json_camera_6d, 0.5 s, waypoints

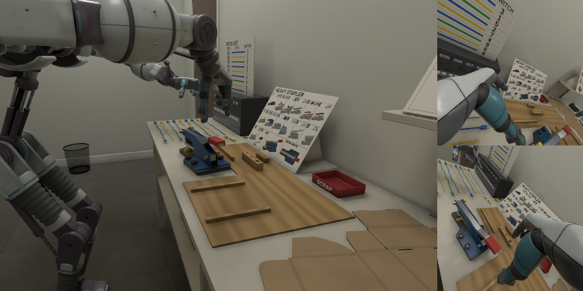R -6 -99 842, -1 95 30, 60 -24 77, 66, tips 21 -1 153, 21 117 155, 9 54 93. L -112 -248 1342, 28 68 -68, -95 9 -30, 83, tips 22 14 152, 21 -125 154, 9 -55 93. Camera 385, 0 -96 -30
{"right": {"position": [-0.006, -0.099, 0.842], "rotation": [-0.801, -0.182, 0.571, 0.599, -0.236, 0.765], "gripper": 0.066, "thumb": [0.021, -0.001, 0.153], "index": [0.021, 0.117, 0.155], "middle": [0.009, 0.054, 0.093]}, "left": {"position": [-0.112, -0.248, 1.342], "rotation": [0.141, -0.731, -0.668, -0.950, 0.091, -0.299], "gripper": 0.083, "thumb": [0.022, 0.014, 0.152], "index": [0.021, -0.125, 0.154], "middle": [0.009, -0.055, 0.093]}}

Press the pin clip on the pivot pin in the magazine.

{"right": {"position": [-0.044, -0.095, 0.774], "rotation": [-0.576, -0.248, 0.779, 0.818, -0.172, 0.549], "gripper": 0.085, "thumb": [0.022, -0.014, 0.152], "index": [0.022, 0.129, 0.153], "middle": [0.008, 0.054, 0.093]}, "left": {"position": [-0.112, -0.248, 1.342], "rotation": [0.140, -0.726, -0.673, -0.950, 0.094, -0.299], "gripper": 0.083, "thumb": [0.021, 0.014, 0.151], "index": [0.021, -0.129, 0.153], "middle": [0.009, -0.055, 0.093]}}
